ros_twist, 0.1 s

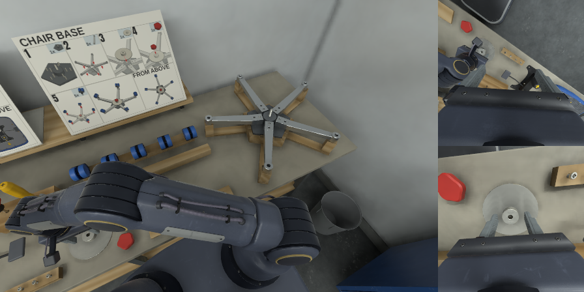R 337 304 819, 0 1 -100, 0 100 1, 58. L 228 425 1083, 0 0 -100, -48 88 0, 110. Base. Camera 36 -28 1508, 51 -25 -82, -43 -90 0

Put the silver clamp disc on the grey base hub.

right_twist: {linear: {x: 0.003, y: 0.004, z: -0.069}, angular: {x: 0.00, y: 0.00, z: 0.00}}
right_gripper: {position: 0.058}
left_twist: {linear: {x: 0.000, y: 0.000, z: 0.000}, angular: {x: 0.00, y: 0.00, z: 0.00}}
left_gripper: {position: 0.110}
cmd_vel: {linear: {x: 0.000, y: 0.000}, angular: {z: 0.00}}
